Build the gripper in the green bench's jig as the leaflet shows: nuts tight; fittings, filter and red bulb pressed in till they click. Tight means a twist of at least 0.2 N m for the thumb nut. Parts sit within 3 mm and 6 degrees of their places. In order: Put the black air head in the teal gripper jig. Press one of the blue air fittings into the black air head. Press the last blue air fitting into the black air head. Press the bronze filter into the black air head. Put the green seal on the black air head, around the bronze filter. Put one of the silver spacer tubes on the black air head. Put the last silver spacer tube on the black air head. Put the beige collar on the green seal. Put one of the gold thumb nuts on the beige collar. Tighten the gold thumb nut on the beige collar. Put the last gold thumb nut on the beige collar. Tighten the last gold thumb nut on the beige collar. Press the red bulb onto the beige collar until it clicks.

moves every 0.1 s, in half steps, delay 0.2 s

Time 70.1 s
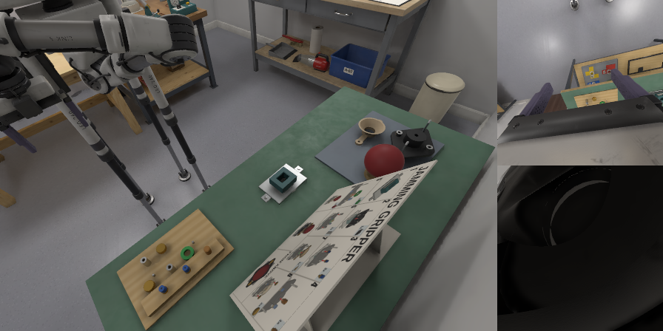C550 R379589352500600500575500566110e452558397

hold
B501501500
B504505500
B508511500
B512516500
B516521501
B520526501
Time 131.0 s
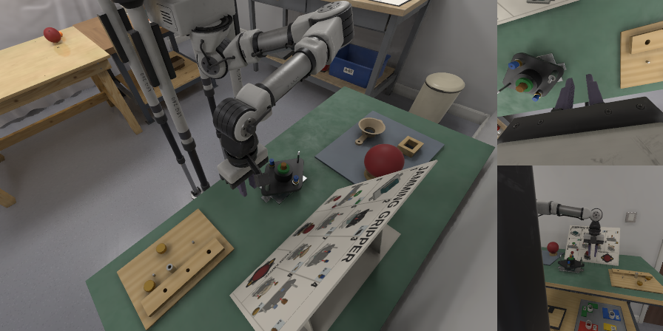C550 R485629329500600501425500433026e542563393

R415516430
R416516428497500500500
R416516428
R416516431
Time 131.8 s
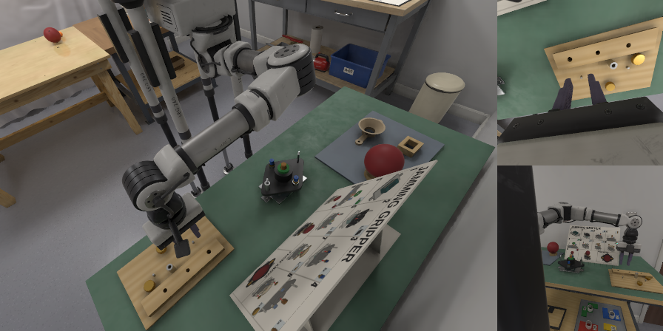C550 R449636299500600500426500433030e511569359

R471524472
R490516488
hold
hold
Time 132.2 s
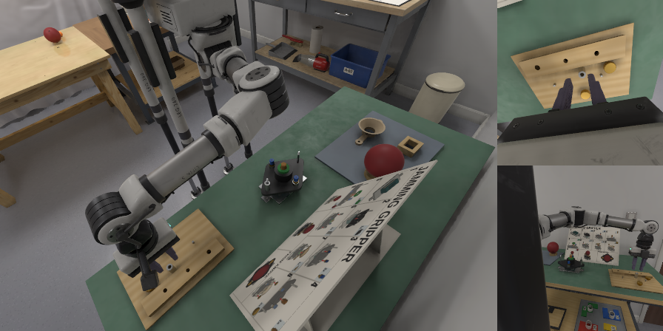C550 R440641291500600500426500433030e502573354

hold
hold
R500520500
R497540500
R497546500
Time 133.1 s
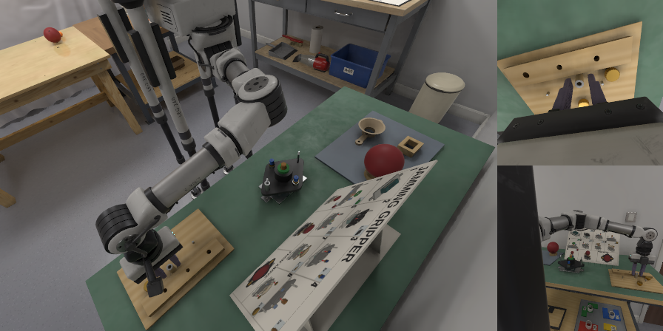C550 R439650290500600500426500433030e502578353

R500500500500500500478
hold
hold
hold
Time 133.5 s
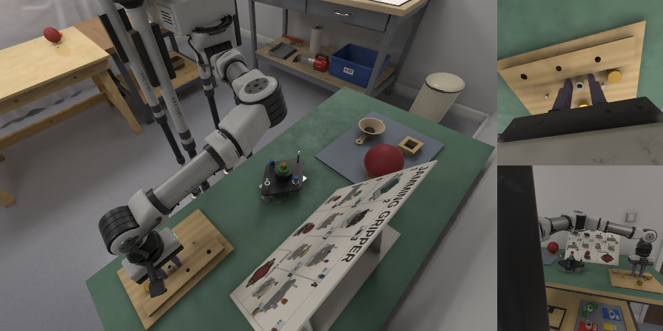C550 R439650290500600500426500433030e502578353

hold
hold
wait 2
R500480500
R504458504
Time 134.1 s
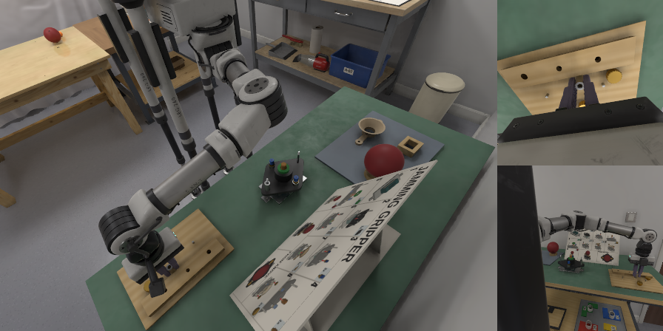C550 R439650290500600500426500433014e502578353

R525438521
R548430540
R568438556500498500500
R578456566
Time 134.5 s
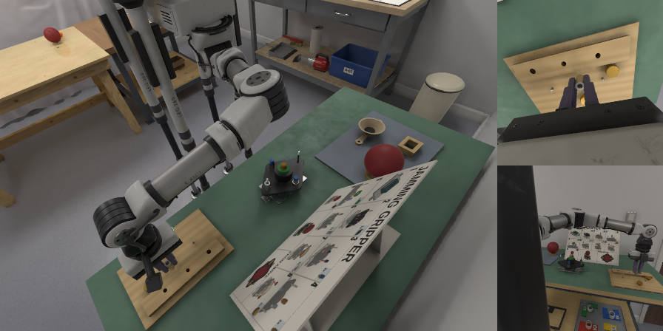C550 R443641293500600499426500433014e508571357

R584470572503498500500e584478566
R585478573503496500500
R585482573
R585484573
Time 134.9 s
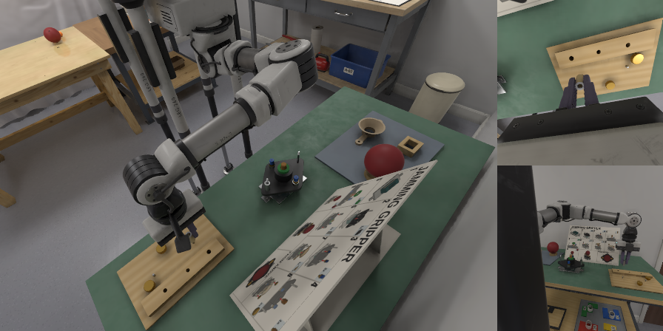C550 R459632307500600499426499432014e525565371

R587484574503498500500
R587486574503496500500
R588486573
R588486573500498500500
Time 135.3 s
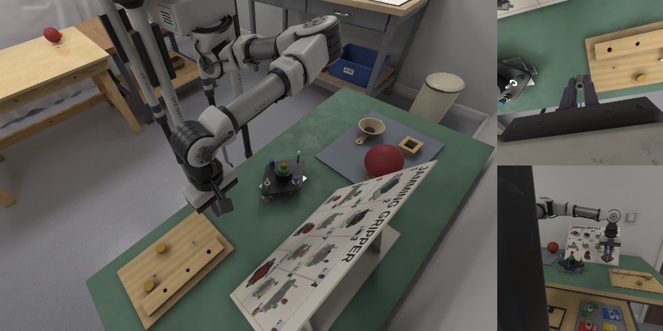C550 R477629323500600500428500431014e539561390

R587484574500498500500e546498608
R587484574e541504611
R585484573503498500500e531502610
R585486573503496500500e522504610
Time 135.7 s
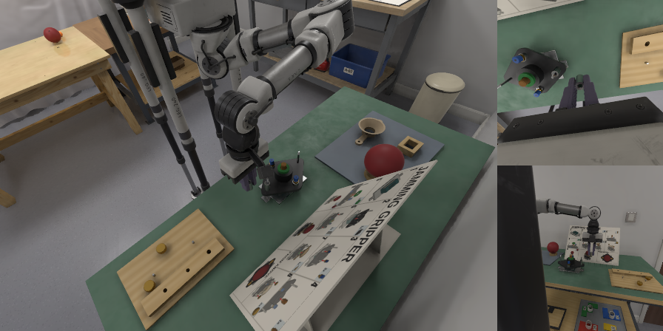C550 R495625338500600499429499430014e550560413

R585488573
R585492573500498500500
R584500572500498500500
R578512566
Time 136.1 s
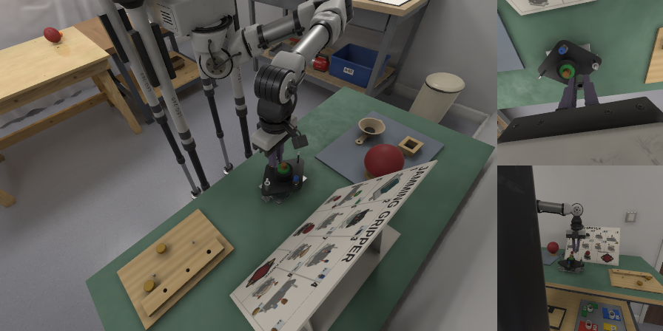C550 R513622354500600500430500428014e553562437

R553522545501498499500
R529526525
R512518508
hold
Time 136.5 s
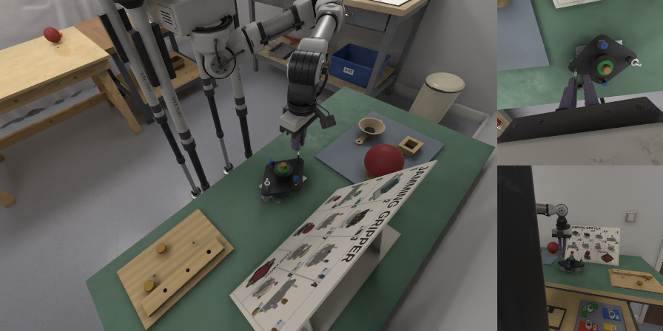C550 R526625366500600499431500427014e553565452

hold
hold
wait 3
R497504500
R496508502
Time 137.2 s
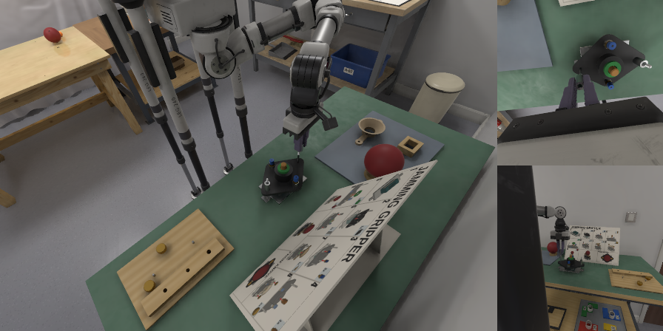C550 R527627366501600500431500427014e553565452

R496514502
R499518501
R500524500
R500530500
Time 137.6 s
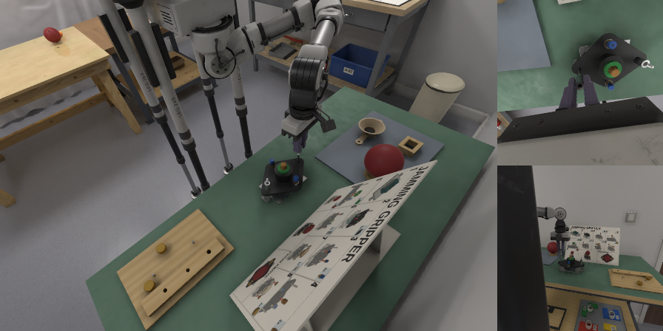C550 R527630366501600500431500427014e553566452

R499532499
R500532500
R500532500
R500530500e506524497
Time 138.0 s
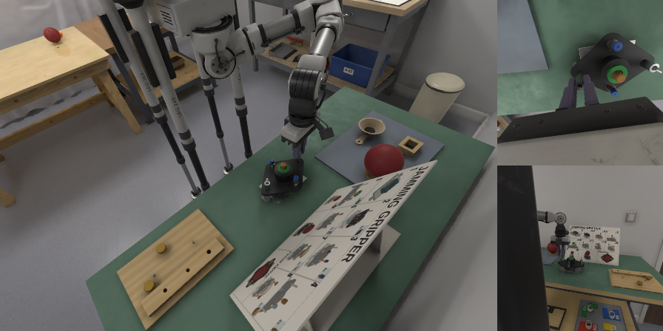C550 R527636366501600500431500427014e554569451

R500526500e504520496
R500518500
R500510500
hold
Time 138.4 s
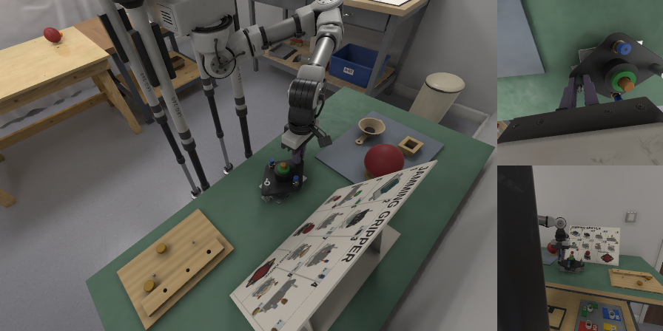C550 R527641366501600500431500427014e555573450

hold
R500502500501500501514
R500502500501500501510
R500502500500500500500
hold
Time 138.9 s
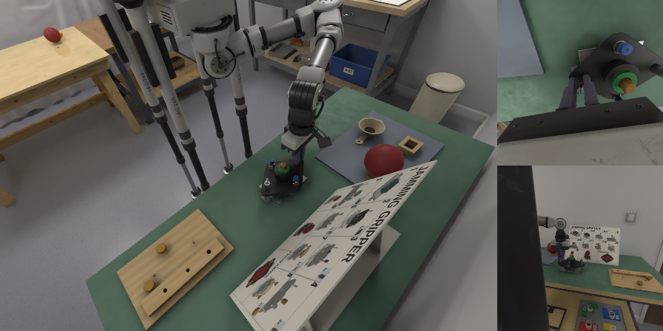C550 R527642366500600500431500427014e555573450

hold
hold
hold
hold
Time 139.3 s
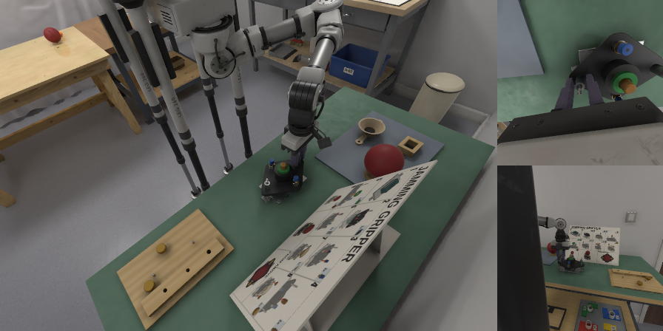C550 R527642366500600500431500427024e555573450

R500482500
R500466500
R501452501
R507448504500498500500
R536452518500492500500
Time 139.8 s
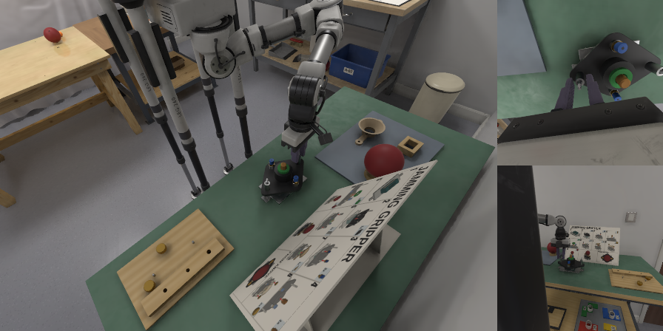C550 R527636366500600500431500427024e554570451

R569462532501486501540
R592484546501482501540
R597502549500482500540
R600514548500480500540
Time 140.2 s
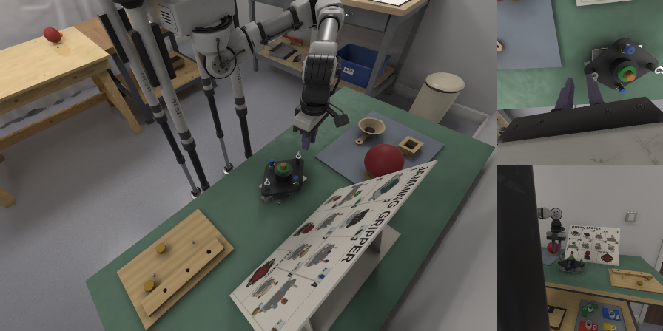C550 R539628372500600500438500422024e551567461

R600516548500480500540e487522548
R600518551500480500540
R600516551501480499540
R600516548501480499540
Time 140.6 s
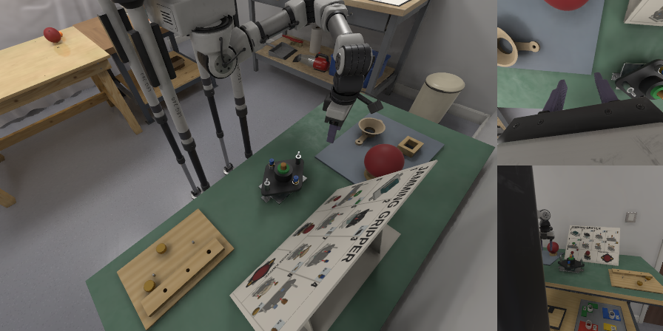C550 R560631383499600500450499413064e548572472

R597518549501482499500
R596520547501482499500
R587524545501482499500
R563526530499488499500
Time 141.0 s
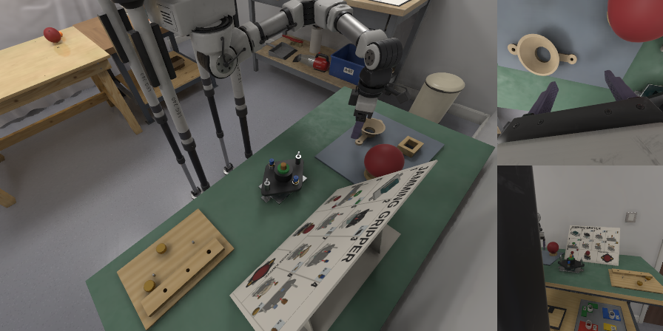C550 R581635393499600500462500407103e547574476

R536526518499492499500
R516516507
hold
hold
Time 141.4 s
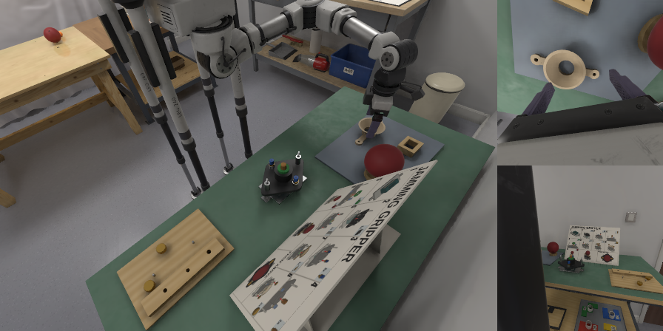C550 R590640398500600500469500405104e547577476

hold
hold
R501500501500516500500
R503500503500534500500
R506498506500552500500
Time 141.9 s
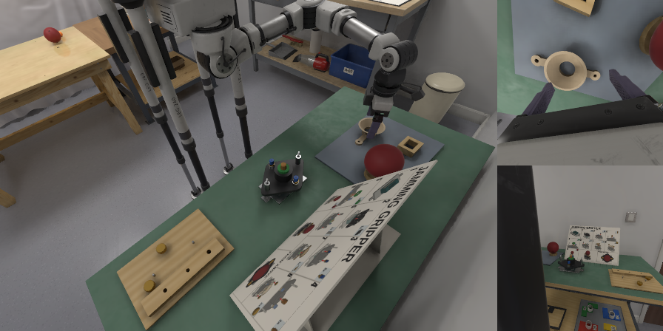C550 R590640398500600500468500405104e547577476

R507498507500566500500
R507498507501572501500
R507500507501574501500
R507500507500574500500e500512503
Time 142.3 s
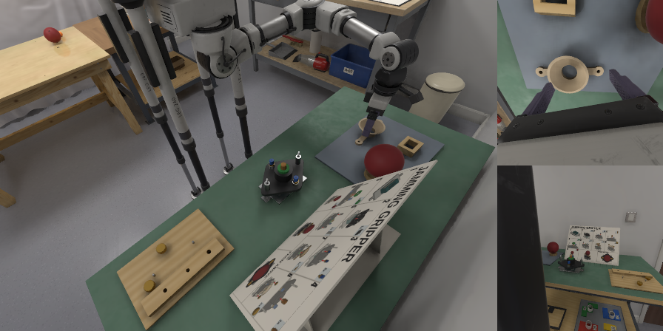C550 R591639399500600500433500426104e547578477

R506500508500574500500e499516507
R506498508500574500500
R507498507500574500500
R509500508500574500500
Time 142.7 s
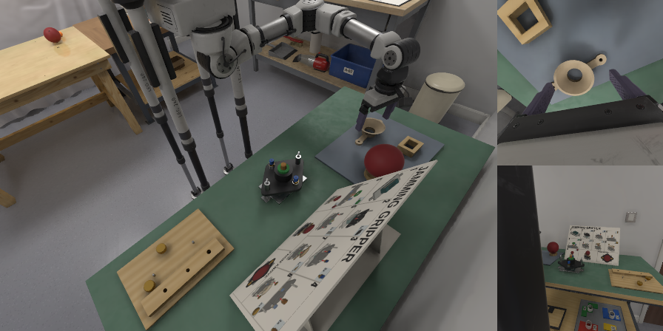C550 R593639401500600500404500471104e547581478

R507500507501572501500
R507500507501570501500
R506498506500566500500
R506500506500552500500
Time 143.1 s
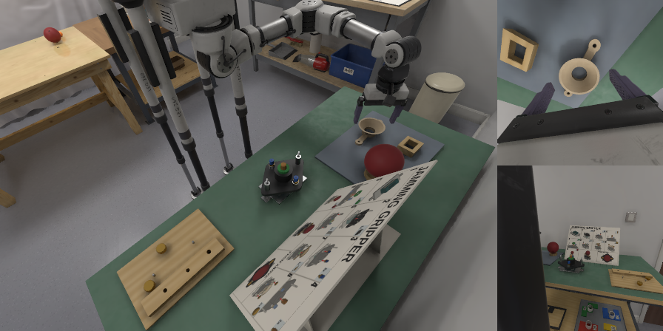C550 R594639402500600500403500524104e547581478

R503500503500534500500
R500500500500516500500
hold
hold
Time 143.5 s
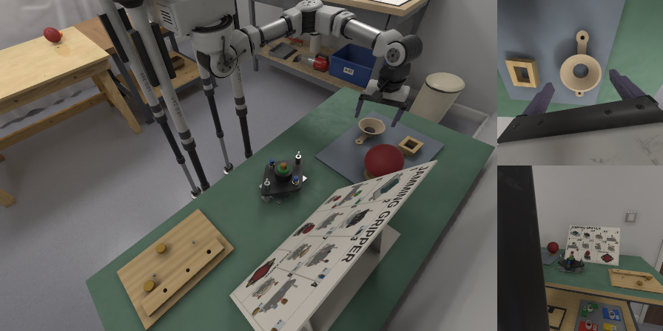C550 R595639403500600500416500554104e547582478

hold
hold
R500522503
R502542504
R500546503
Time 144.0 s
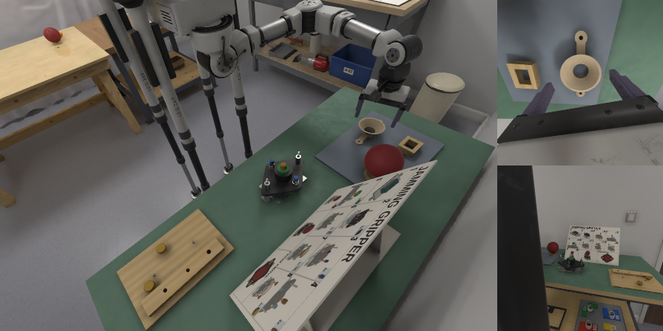C550 R595640403501600500416501555104e547582479

R500536500
R500520500
hold
hold
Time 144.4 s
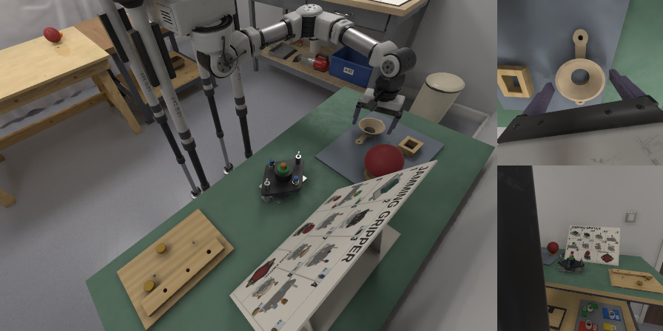C550 R595648403500600500416500555104e547586479

R500500500500500500472
hold
hold
hold
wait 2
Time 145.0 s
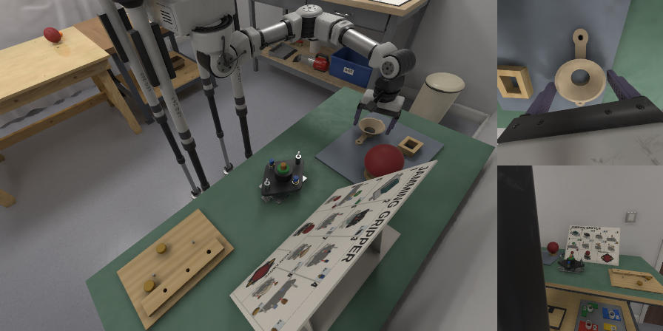C550 R595648404500600500416500555084e547586479

hold
R500500500500500500492
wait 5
R497480497
R488460492
R461446477
R433444461
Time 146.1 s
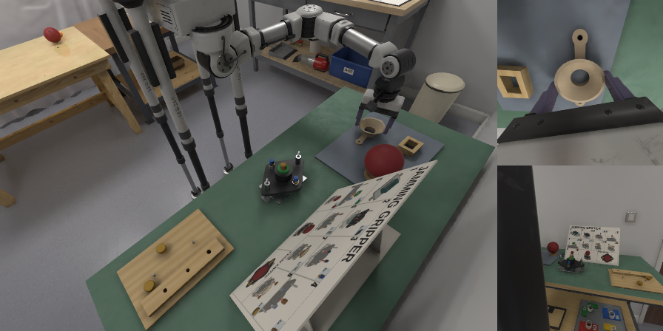C550 R595645403501600500416501555083e547584479

R414452448e504478487
R408464446500500503500
R407472444
R405474446
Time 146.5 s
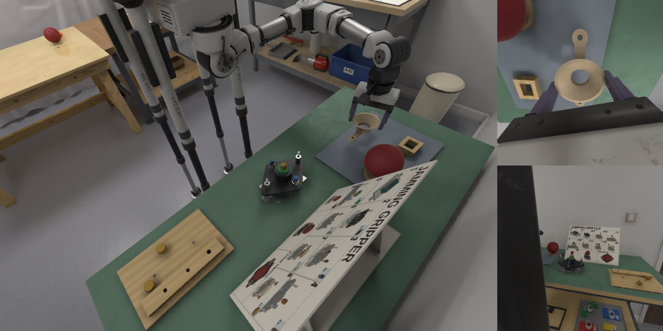C550 R580635394501600500416501555083e547579477

R404474442
R405474443
R405474443
R405476443
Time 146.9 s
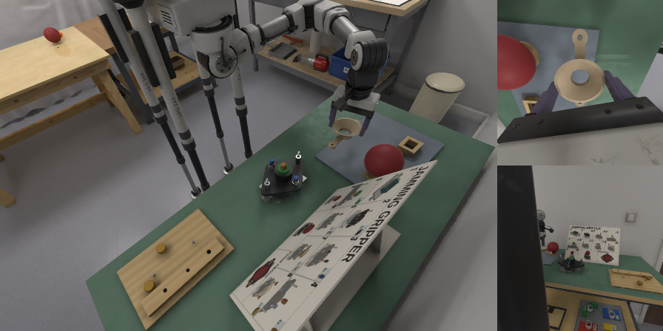C550 R560629383500600500416500555083e550574470

R405476443500502500500
R405474443
R404476444
R404480444499500501500
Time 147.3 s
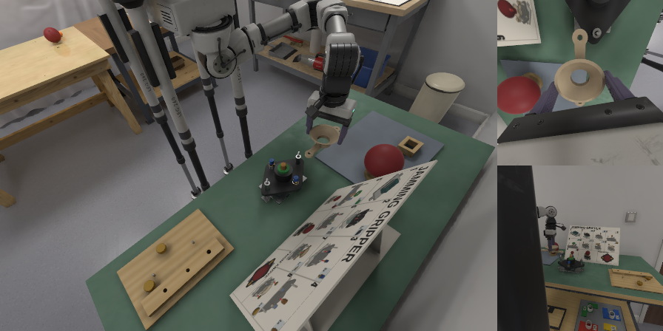C550 R540624371500600501417500555083e553569457

R407490444
R414502448
R440516465
R468524481
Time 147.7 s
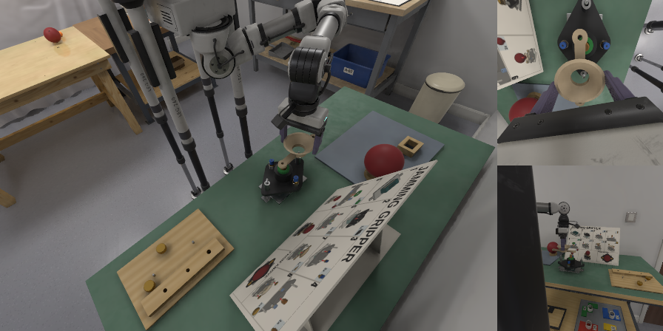C550 R521621359500600501417500555083e554564439

R490518493
R497508500
hold
R500500500
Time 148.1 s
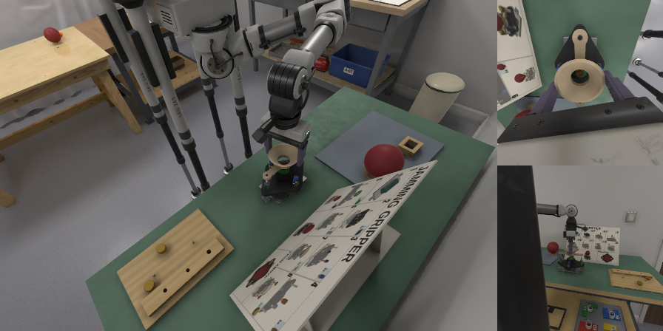C550 R514625355500600500417500555083e554565435

hold
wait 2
R501502499500504500500
R501506496500506500500
R500512497
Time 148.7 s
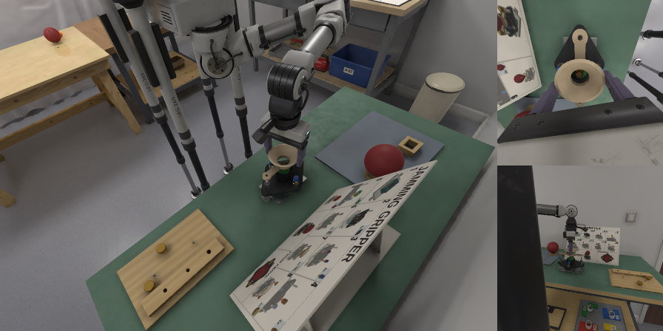C550 R514625355500600500417500556083e554565435

R500518500
R500522500
R500524500
R500522500
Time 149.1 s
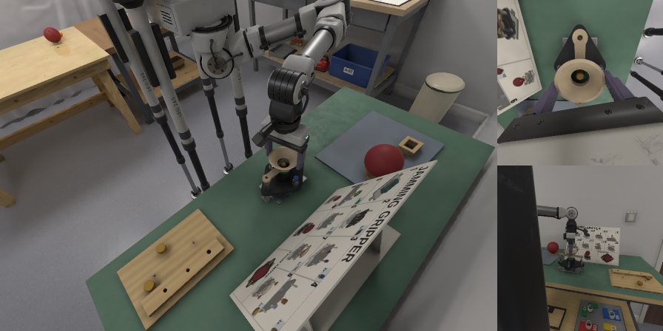C550 R514629355500600500418500558083e555567434

R500516500
R500508500
hold
hold
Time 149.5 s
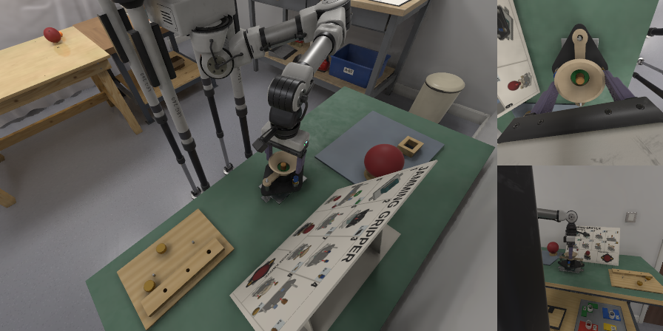C550 R514632355500600500418500558083e555568434

R500504500500500500514
R500504500500500500513
hold
hold
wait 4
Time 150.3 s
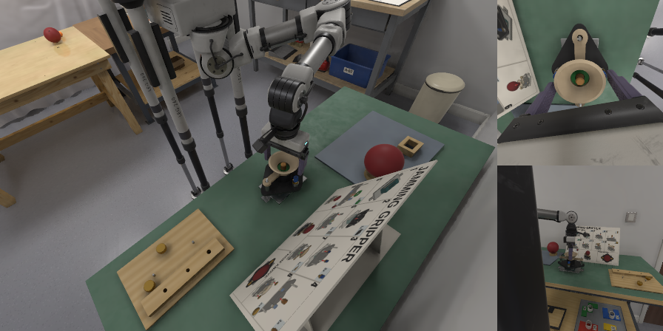C550 R514632355500600500418499558096e555568434

R500482500
R497466497
R477456486500496500500
R454460473500492500460
R430476458499490499460
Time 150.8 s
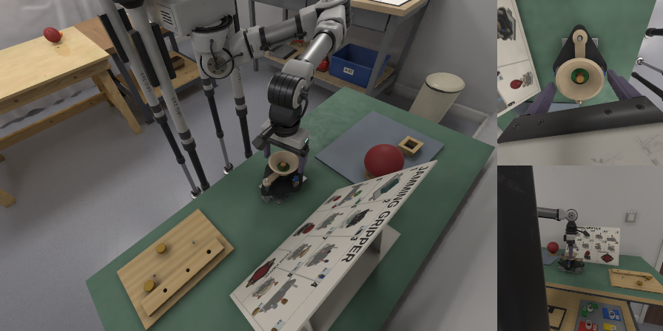C550 R514628354500600500418500557096e554565433

R414496448499486499460
R408510446500486500500
R407516444499486501460
R408518446499486501460
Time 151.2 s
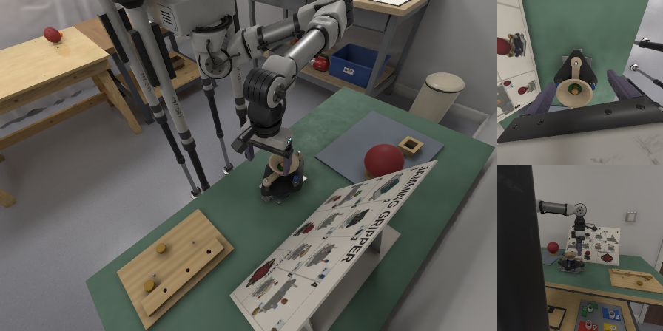C550 R498624345501600500413500550085e550560414

R408520446500486500500
R407520447500486500500
R407520447499486501500
R408520446497486500500
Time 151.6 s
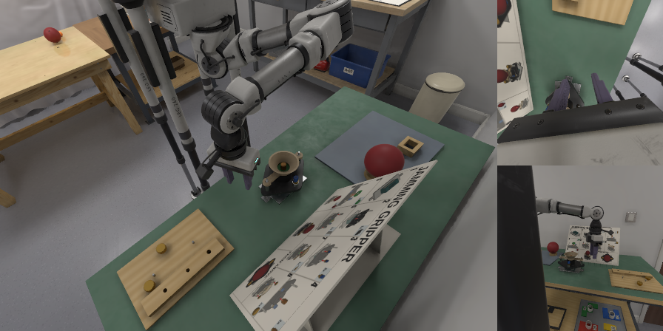C550 R479628333500600501409500541038e541559393

R408520446497486500500
R408518446500486500500
R408520446500484500500
R408520446499486501500
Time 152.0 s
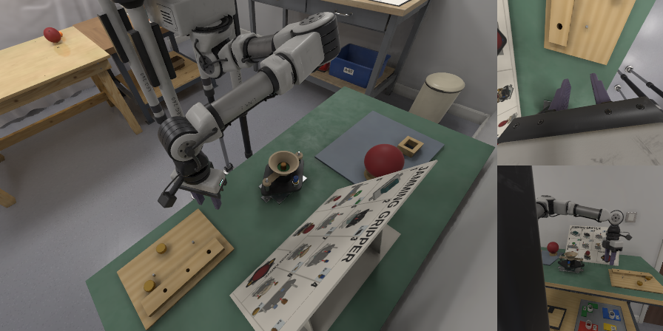C550 R459632322500600500405500531038e527561374

R410522447497486500500
R412526450497486500500
R418528452499488501500
R441528466499492501500
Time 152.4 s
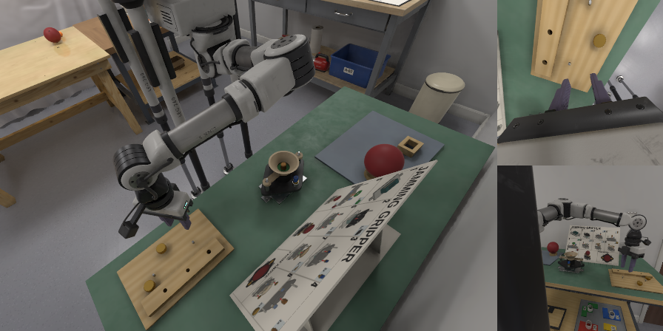C550 R440636311500600500402500520038e510565360

R467524480500494500500
R487514490
hold
hold
